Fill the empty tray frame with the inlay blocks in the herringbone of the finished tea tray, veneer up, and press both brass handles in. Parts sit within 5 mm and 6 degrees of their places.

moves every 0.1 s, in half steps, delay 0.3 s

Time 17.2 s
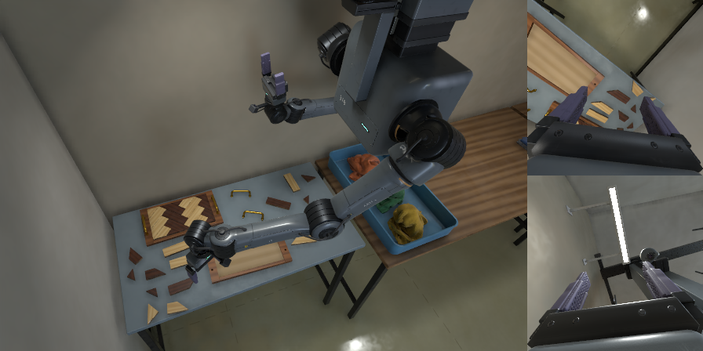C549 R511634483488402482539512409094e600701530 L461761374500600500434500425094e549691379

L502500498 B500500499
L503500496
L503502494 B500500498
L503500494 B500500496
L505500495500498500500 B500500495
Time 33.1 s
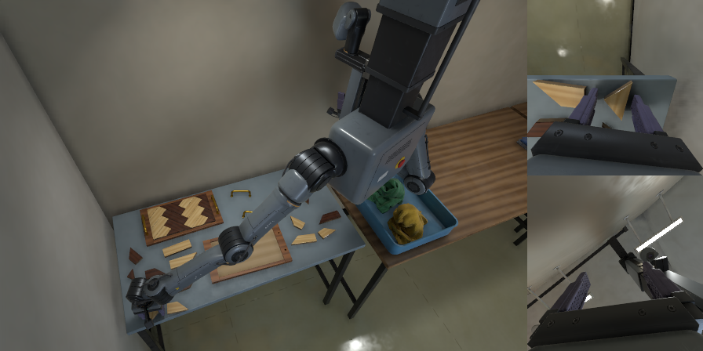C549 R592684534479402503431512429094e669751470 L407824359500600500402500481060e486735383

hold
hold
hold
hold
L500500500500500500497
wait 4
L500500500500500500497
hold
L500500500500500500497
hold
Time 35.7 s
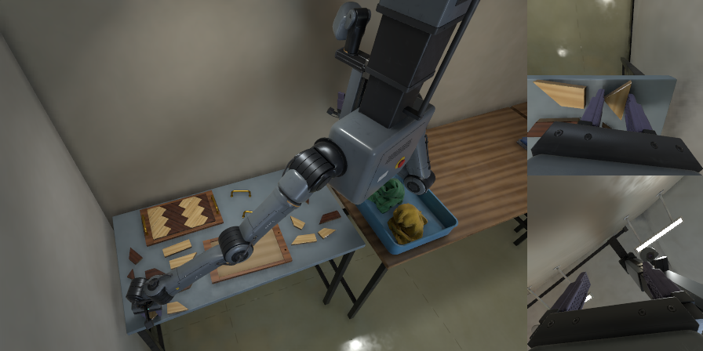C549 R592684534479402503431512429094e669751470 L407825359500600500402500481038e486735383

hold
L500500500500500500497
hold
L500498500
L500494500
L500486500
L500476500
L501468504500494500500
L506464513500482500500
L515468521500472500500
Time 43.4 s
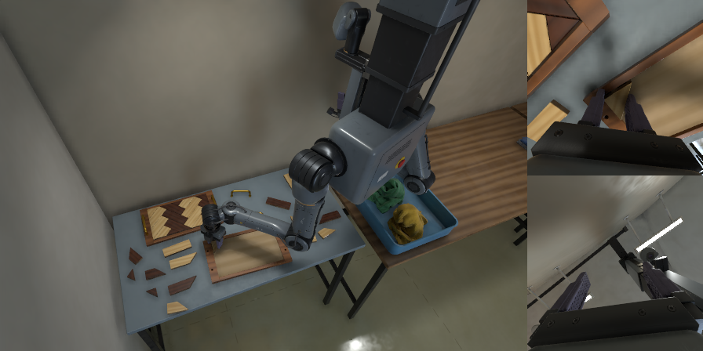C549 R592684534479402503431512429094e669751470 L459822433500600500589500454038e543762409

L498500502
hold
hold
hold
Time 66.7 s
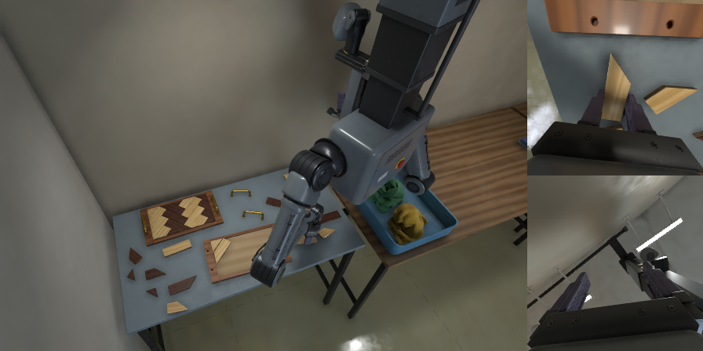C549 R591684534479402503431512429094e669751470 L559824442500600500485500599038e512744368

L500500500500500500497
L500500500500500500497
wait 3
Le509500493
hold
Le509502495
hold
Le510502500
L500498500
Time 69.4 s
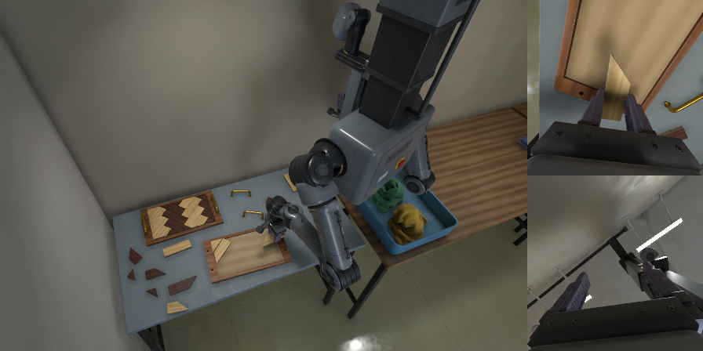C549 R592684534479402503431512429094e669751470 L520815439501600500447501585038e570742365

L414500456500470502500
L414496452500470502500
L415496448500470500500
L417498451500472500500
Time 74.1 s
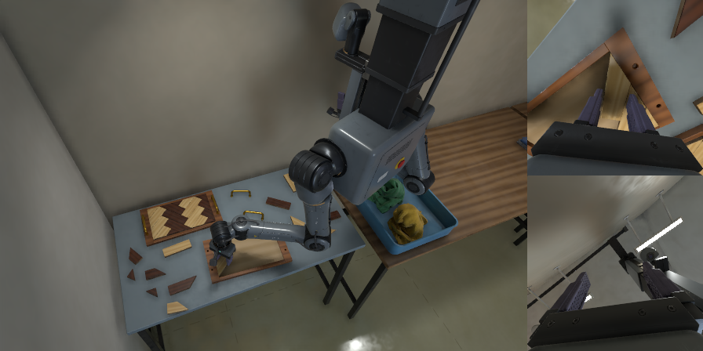C549 R591684534479402503431512429094e669751470 L470820413500600501412500547051e559761408

hold
L498496500
L498490498
L497482495500498500500
L493476493500494500500
L484484485500482500500
L477494478500470500500
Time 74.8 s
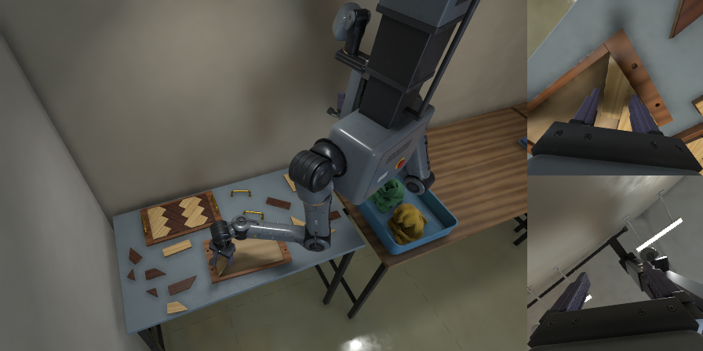C549 R591684534479402503431512429094e669751470 L470819413500600501412500547052e558761408

L475498476500466500500
L475498476500464500500
L475498476500464500500
L477500476500464500500
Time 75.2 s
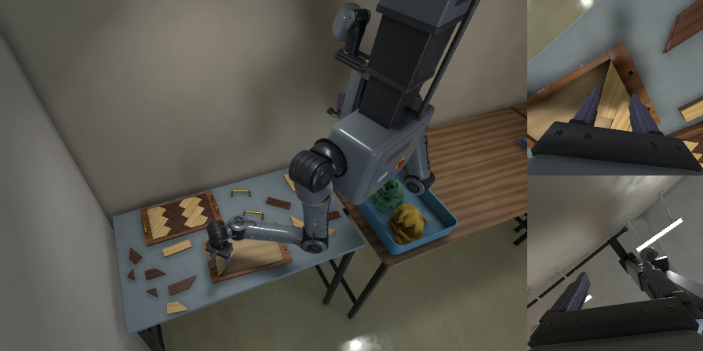C549 R591684534479402503431512429094e669751470 L466816410500600501406500535052e555761406

L477500476500464500500
L479500477500464500500
L478500474498464500500
L478500474498464500500
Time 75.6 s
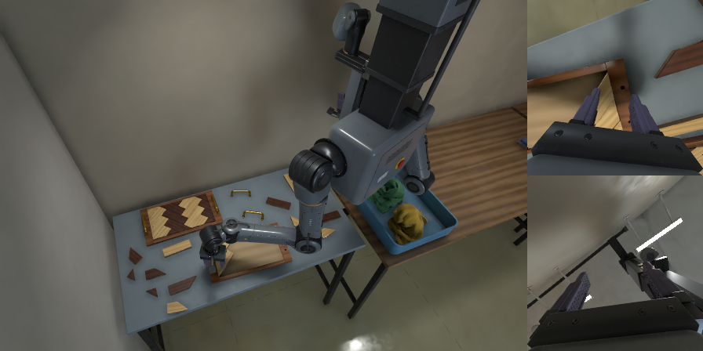C549 R591684534479402503431512429094e669751470 L461816405500600501400500507052e549762406

L478500474500464500500e467500491
L476500474500464500500
L476500474500466500500
L478502474500466500500
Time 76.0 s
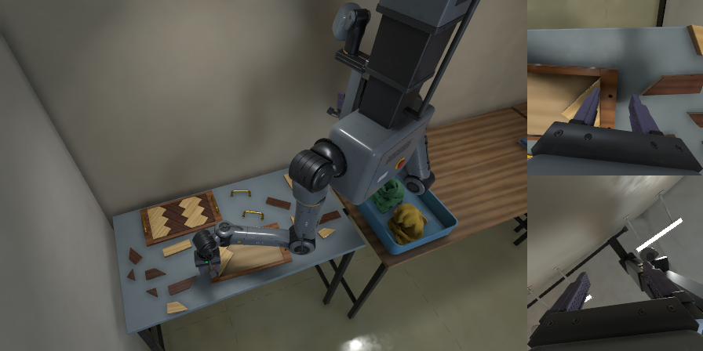C549 R591684534479402503431512429094e669751470 L456816399500600500402500479052e543762405

L478502474500464500500
L477500476500464500500
L475500476500464500500
L475500476500464500500
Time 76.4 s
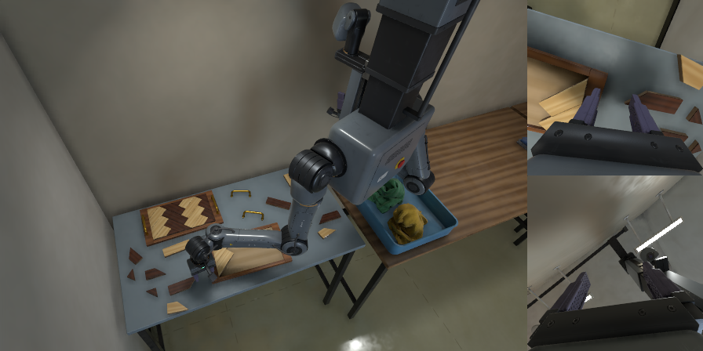C549 R591684534479402503431512429094e669751470 L451816393500600501411500454052e536762405

L477500476498464500500
L477500476498464500500
L477500476500466500500
L476498474500466500500
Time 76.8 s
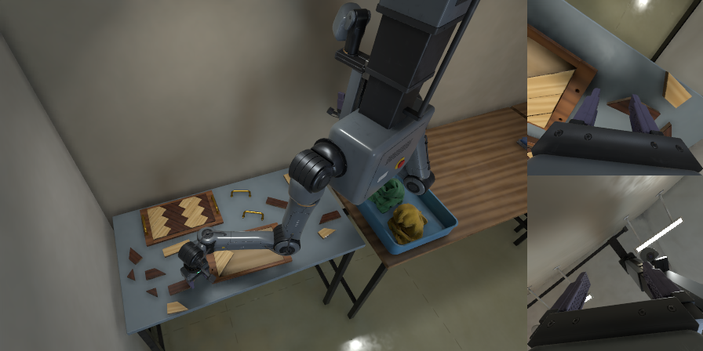C549 R591684534479402503431512429094e669751470 L446816388500600501428501431052e529761404

L476496474500464500500
L478498474500464500500
L477500476500464500500
L477500478500464500500
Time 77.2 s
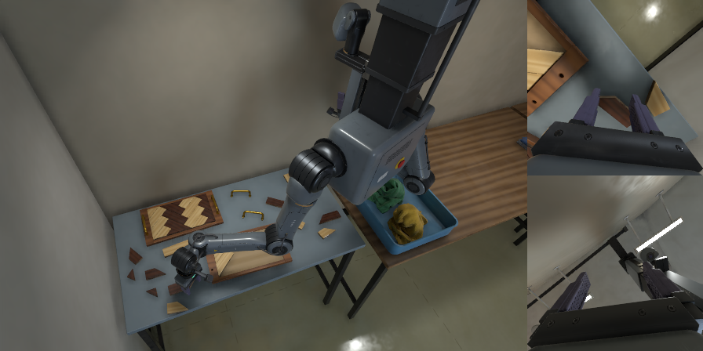C549 R592684534479402503431512429094e669751470 L440816382500600501449500414052e522760403

L477500478500464500500
L478500474498466500500e459484504
L480500475498466500500
L478500474500464500500
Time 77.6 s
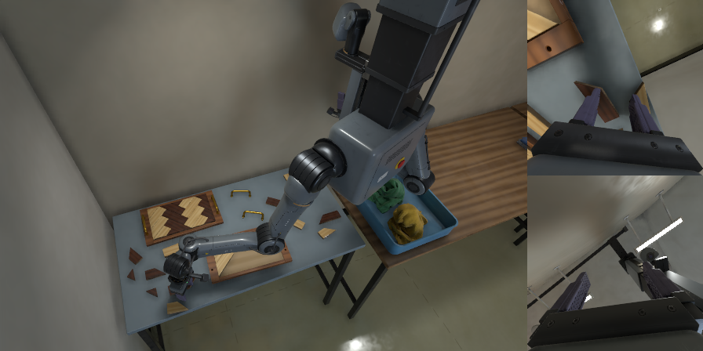C549 R592684534479402503431512429094e669751470 L435816377500600501476501403052e514758403

L480502475500464500500
L478500474500466500500
L476504474500476500500
L476510474500488502500
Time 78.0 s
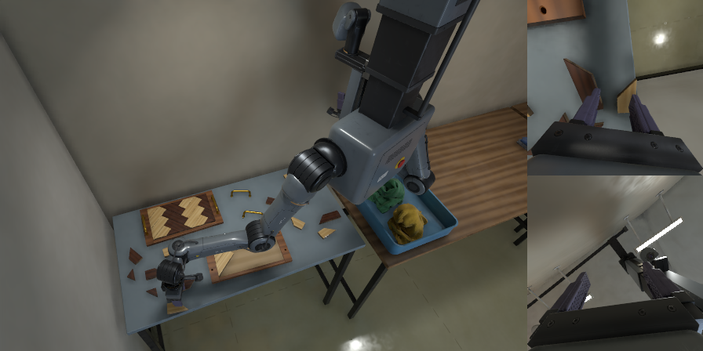C549 R591684534479402503431512429094e669751470 L431816371500600501503501400052e505754404

L484516483
L497518495498500500500
L500516500
L500510502
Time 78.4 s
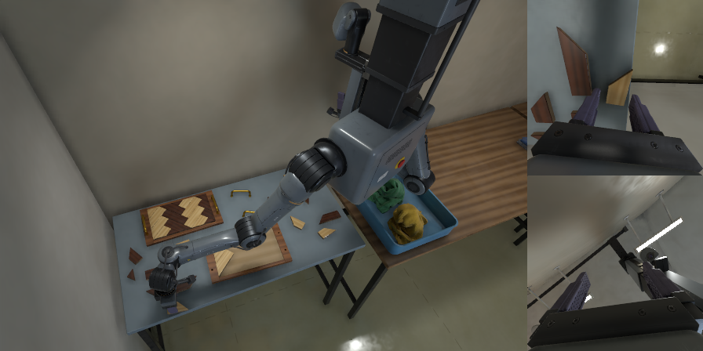C549 R591684534479402503431512429094e669751470 L425817365499600501522501402052e496749405

L498504502
hold
hold
hold
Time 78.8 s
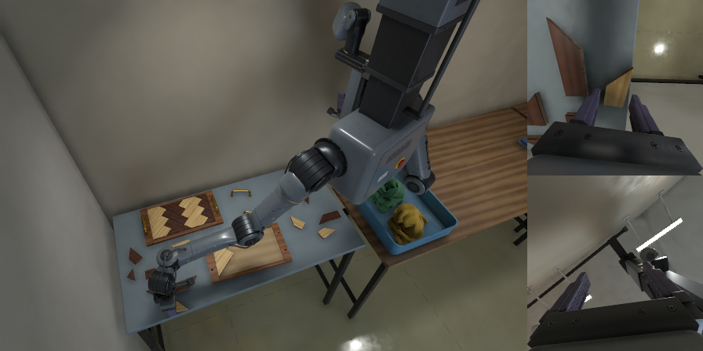C549 R592684534479402503431512429094e669751470 L425821365500600500522500402052e495749406

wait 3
L500502498
L500504498
L500504498
L500506500
L500508500
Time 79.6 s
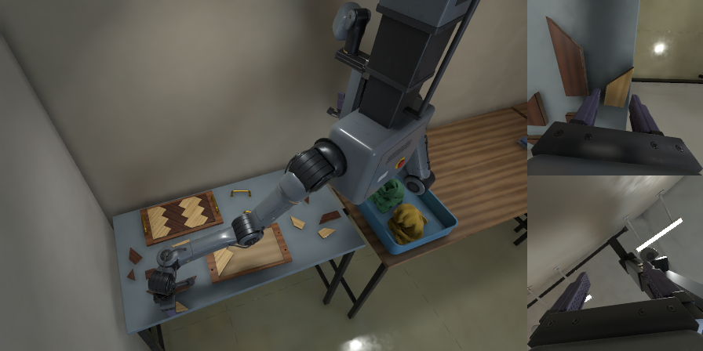C549 R591684534479402503431512429094e669751470 L425821365500600500522500402052e495748406

L500508500
L500506498
L500504498
hold
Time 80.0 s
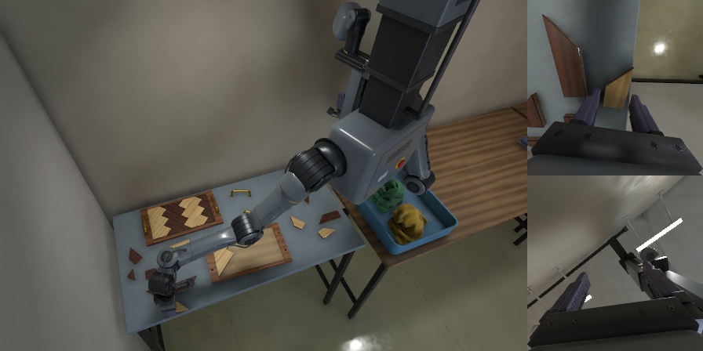C549 R591684534479402503431512429094e669751470 L425822364499600500522500402052e494748407

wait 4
L500502500
L500504500
hold
hold
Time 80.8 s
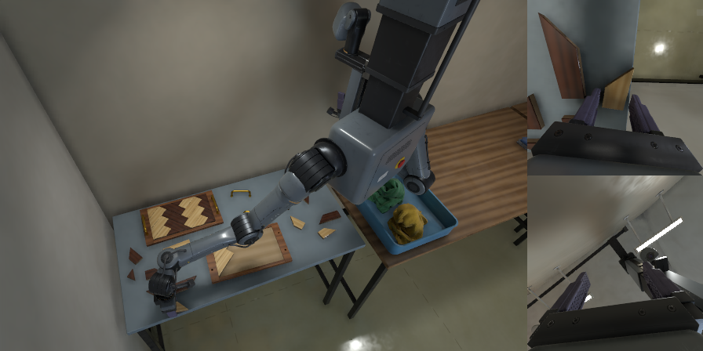C549 R591684534479402503431512429094e669751470 L425823364499600500522500402052e494748407

hold
hold
hold
L500500500500500500497
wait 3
L500500500500500500497
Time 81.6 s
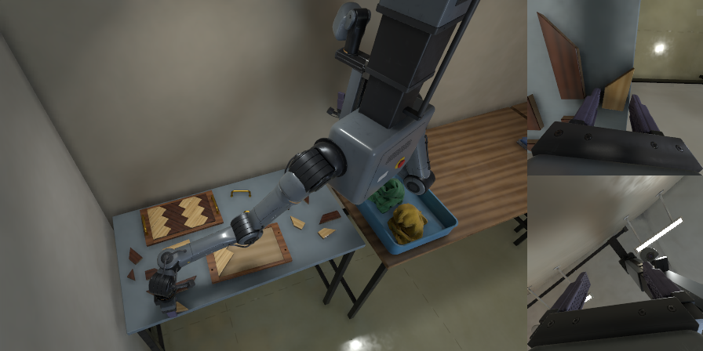C549 R591684534479402503431512429094e669751470 L425824364499600500522500402052e494748407

hold
L500500500500500500497
hold
L500500500500500500497
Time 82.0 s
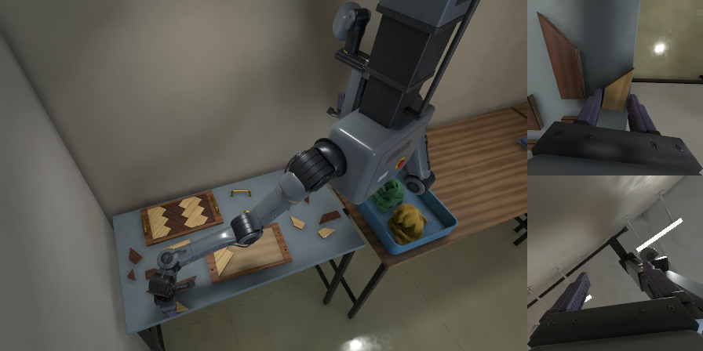C549 R591684534479402503431512429094e669751470 L425824364499600500522500402046e494748407

hold
L500500500500500500497
hold
L500500500500500500497
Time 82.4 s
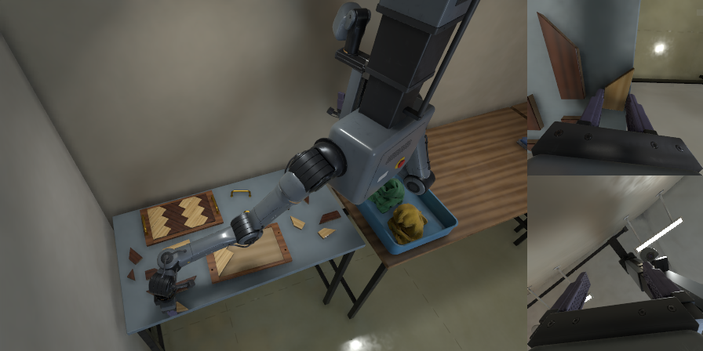C549 R591684534479402503431512429094e669751470 L425824364499600500522500402040e494748407

hold
L500500500500500500497
L500500500500500500497
L500500500500500500497
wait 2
Le491496503
Le485492508
Le483488507
L500498500
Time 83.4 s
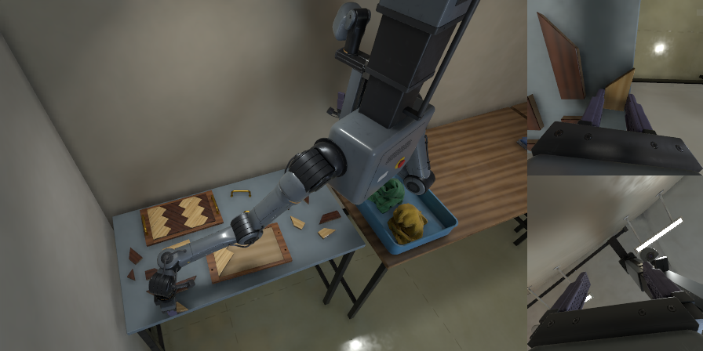C549 R591684534479402503431512429094e669751470 L425824364500600500522500402038e494748407

L500494500
L502488498
L500480498
L500472500500506500500
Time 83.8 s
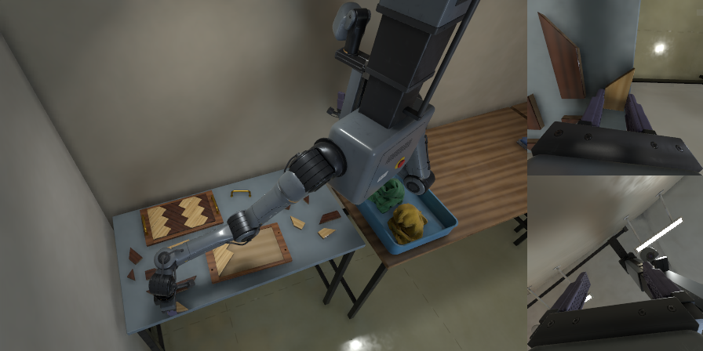C549 R591684534479402503431512429094e669751470 L425823364499600500522500402038e491746408

L504466501500516500500
L511470508500526500500
L520480515500534500500
L527490520502536498500
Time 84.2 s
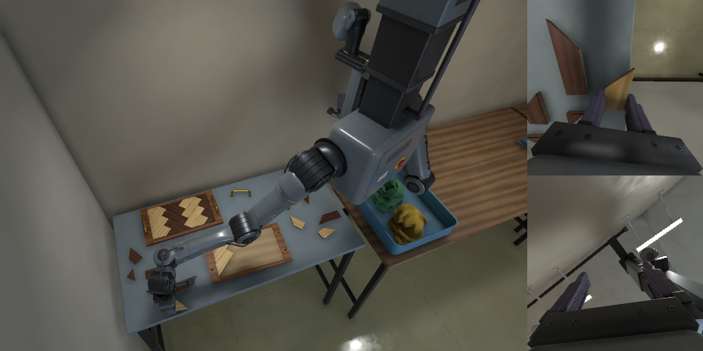C549 R591684534479402503431512429094e669751470 L425818364499600500518500402038e492747407

L531498523502536498500
L529502523500536500500
L527504522500536500500
L527502520500536500500
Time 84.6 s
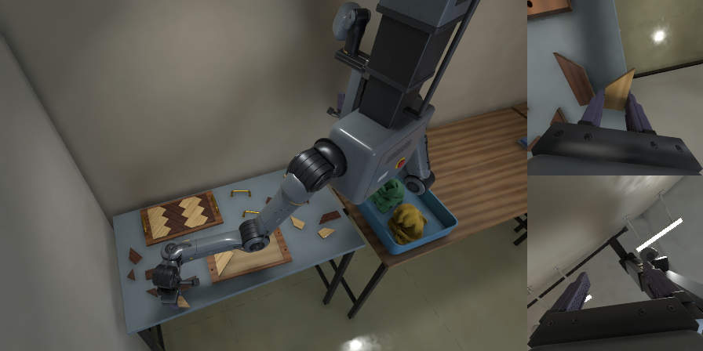C549 R592684534479402503431512429094e669751470 L430814368500600500493500400038e501752403

L527500518500536500500
L529500521500538500500
L527500524500536500500
L528502527502536500500
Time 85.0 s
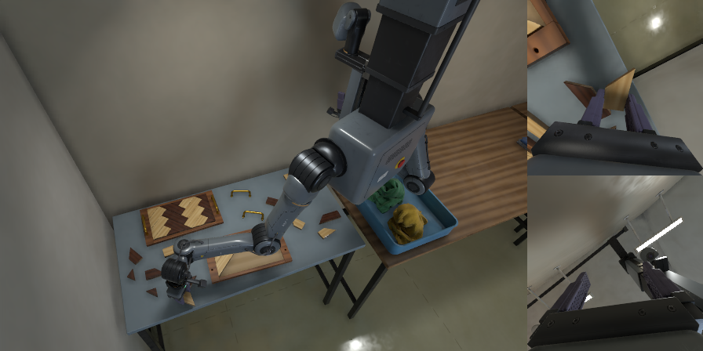C549 R591684534479402503431512429094e669751470 L436815373500600500465500406038e511756401

L529502525502536500500
L529500523500536500500
L529498525500536500500e535508493
L529500525500536500500
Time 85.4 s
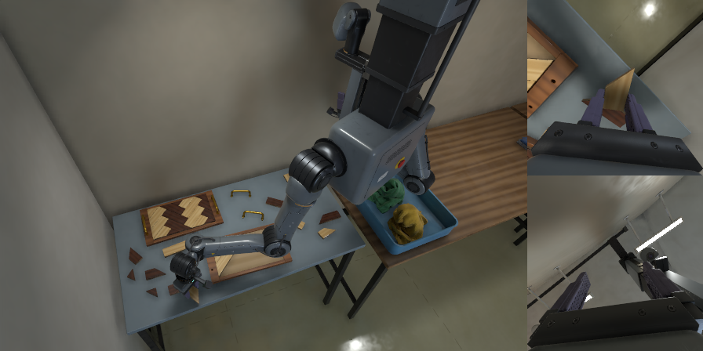C549 R591684534479402503431512429094e669751470 L442815378499600501440500420038e521759401

L529498523500536500500
L531498523500536498500
L531500521500536500500
L529500523500536500500
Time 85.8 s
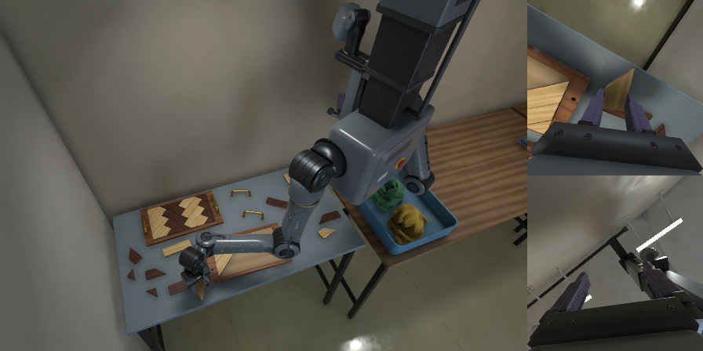C549 R591684534479402503431512429094e669751470 L448815383499600500420500440038e529761401

L531500525500536500500
L529500523500536500500
L529502523500536500500
L527502522500536500500
